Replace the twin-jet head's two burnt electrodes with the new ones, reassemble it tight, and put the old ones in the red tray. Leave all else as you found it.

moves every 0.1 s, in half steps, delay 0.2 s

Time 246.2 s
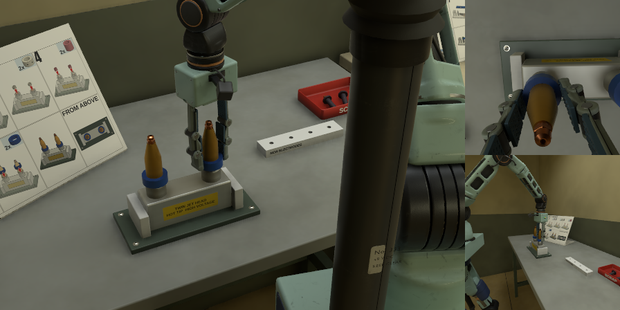C534 R486663494500600500418500443045e545546449

R502502500500614498500
R500502500500616498500
R500502500498616498500
R500502500498616496500
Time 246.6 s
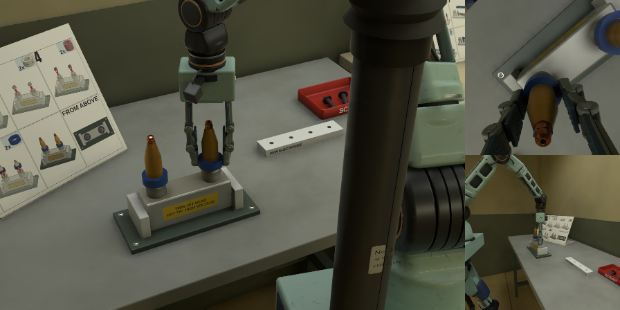C534 R486663494499600500402499522044e539543444

R498502500498614496500
R498502500498618496500
R498502502498614496500
R498502502496614496500
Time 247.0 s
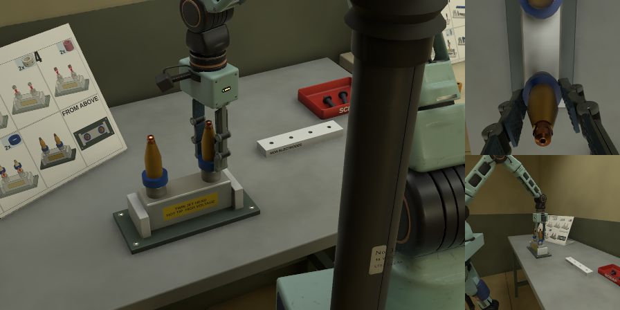C534 R487663493499600501455498589044e534541440

R498502502496618498500
R498502504496616498500
R498502504496616498500
R498502504498616500500
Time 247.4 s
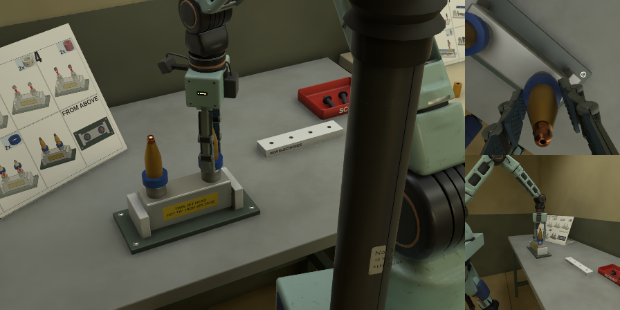C534 R487663493500600501539499592045e528540436

R498502504498614500500
R498502506498618500500
R500502506500616500500
R500502506500616500500
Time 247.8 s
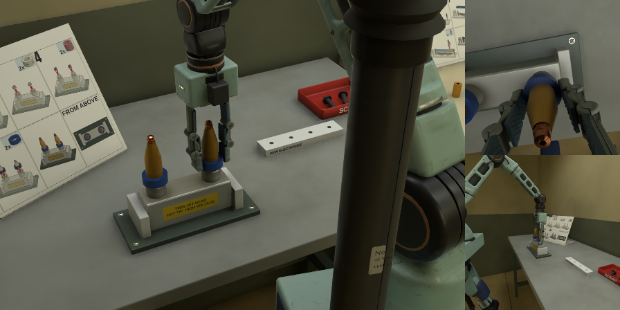C534 R486663493500600500596500529045e522541433

R500502506500614500500
R502502506500614498500
R502502506500616498500
R502502506500616498500
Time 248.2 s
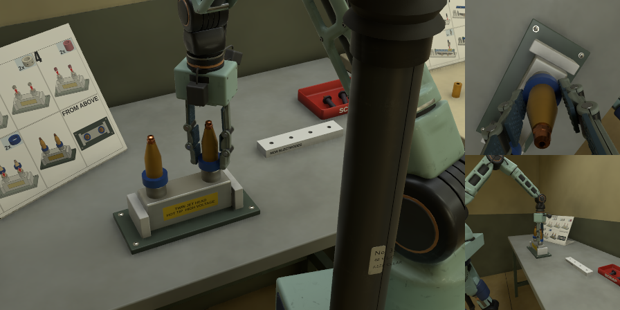C534 R486663493500600500584500446044e516542429

R502500504500614498500
R504500504500616496500e461512480
R504500504500618496500
R504500504498616496500
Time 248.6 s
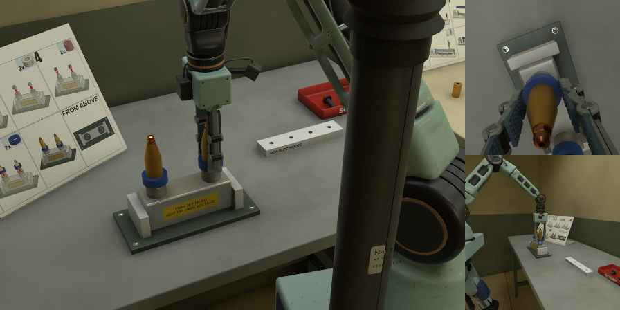C534 R486663493499600500513500401044e510543425

R504500502498614496500
R504500502498616498500
R504500502498614498500
R502500502498590498500
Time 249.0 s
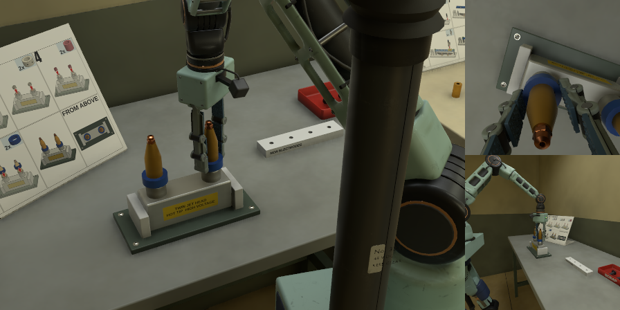C534 R486663493499600501432500427044e503546421

R502500502498542498500
hold
hold
R502500500498500500514
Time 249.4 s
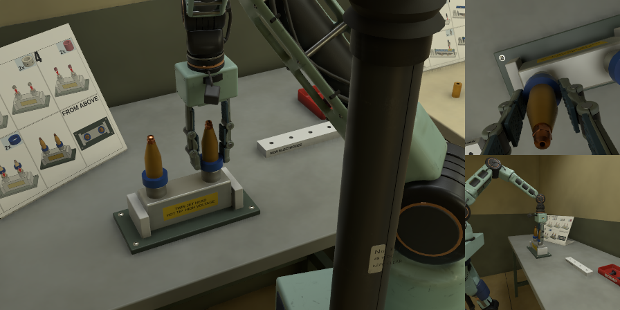C534 R486663493500600500408500460044e500548420

R502500500498500500511
hold
R500500500500498498500
R500500500500490498500
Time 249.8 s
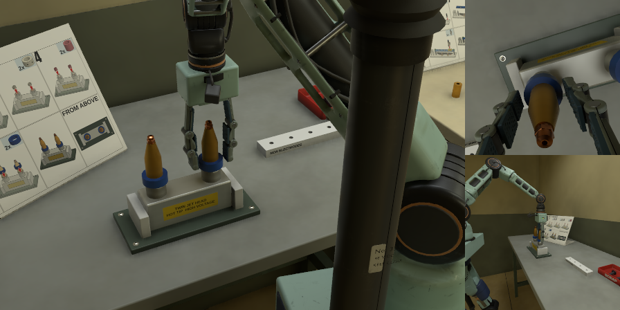C534 R486663493499600500408499460056e500548420

R500500500500452500500
R500500500500408502500
R500500500500386502500
R500500500500384500500
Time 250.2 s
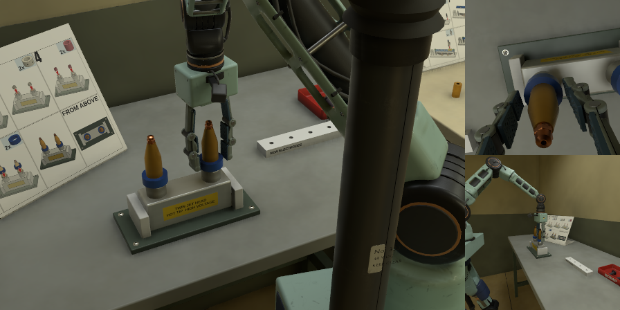C534 R486663494500600500428500431056e503546421

R500500500500386500500
R500500500498384500500
R500500500498384502500
R498500500500386502500
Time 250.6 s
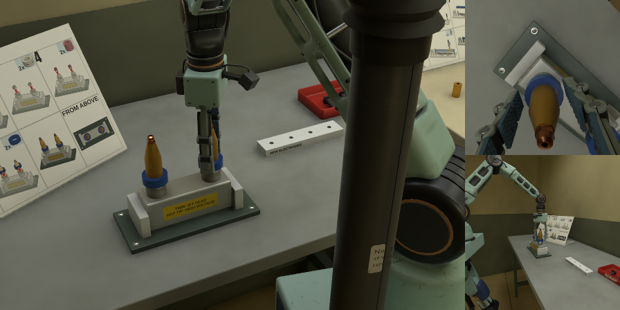C534 R486663494501600500508500400056e509543426

R500500498500386502500
R500500498500386502500
R500500500500384502500
R500500500500386500500
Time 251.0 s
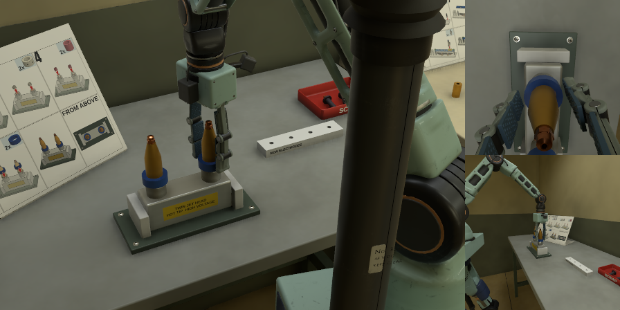C534 R486663494500600500581500442056e516542429

R500500500500386500500
R500500502498384502500e521500515
R500500502498384502500
R500500500500384500500
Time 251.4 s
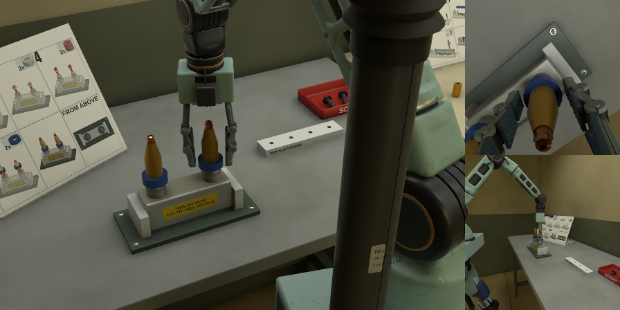C534 R486663494500600500597500524056e521541433

R500500498500384502500
R500500498500384502500
R500500500500384502500
R500500500500384502500
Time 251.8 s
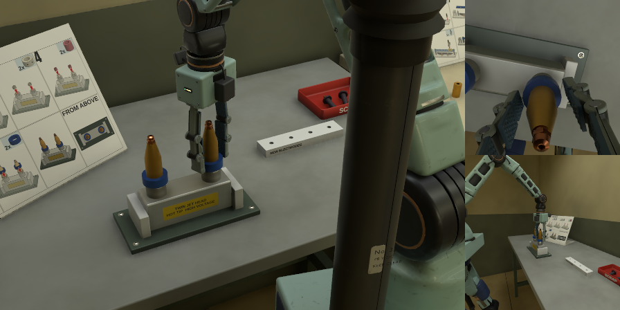C534 R486663494500600500543500590056e527541436

R500500500500386502500
R500500500500386500500
R500500500500384500500
R500500500500382502500
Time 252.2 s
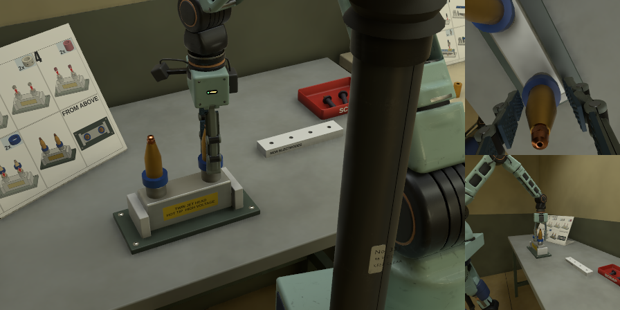C534 R486663494500600500460500592056e533542440

R500500500500382502500
R500500500500386502500
R500500500500386502500
R500500500500384502500
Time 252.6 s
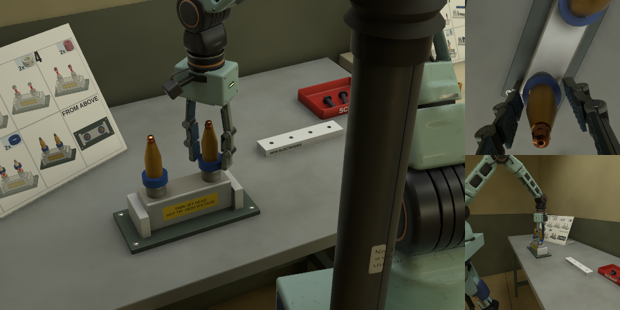C534 R486663494500600500404500527056e539544445

R500500500500386502500
R500498502500396502480e521510517
R500500500500436502500
R500500500500474500500
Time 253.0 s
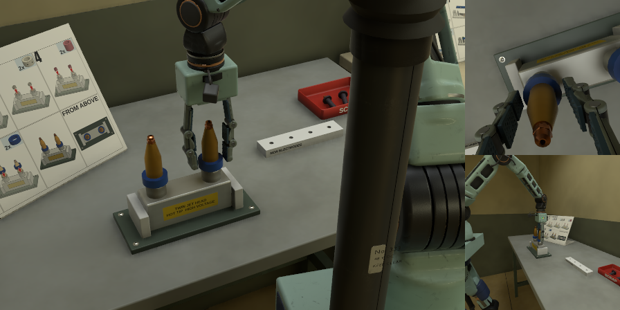C534 R486663494500600500416500446053e545546449

hold
hold
hold
R502502500500510500500
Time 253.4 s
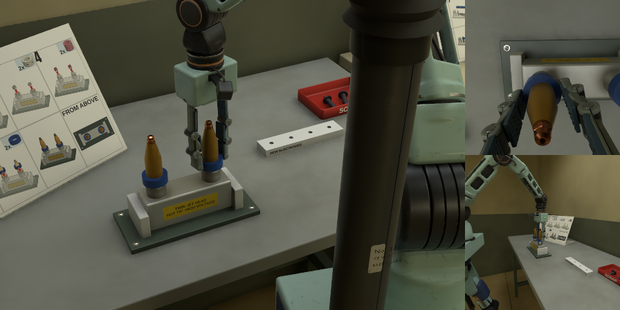C534 R486663494500600500423500437046e545546450

R502502500500548500500
R502502500500590498500
R502502500500610498500
R502502500500614498500
